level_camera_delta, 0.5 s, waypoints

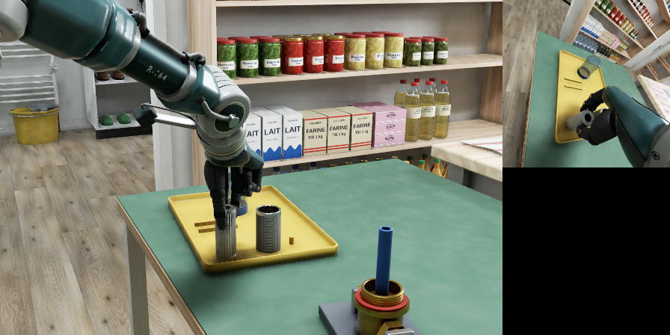R -41 332 848, 0 100 0, 20 0 98, 25, tips 15 25 124, 24 65 126, 7 66 125, -10 42 57, -22 42 51. Base. Camera 411, 0 29 96, 100 0 0

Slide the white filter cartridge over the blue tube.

R540440450500527500486t501514497i499491497m500494498r500501499l500500499 B500500500
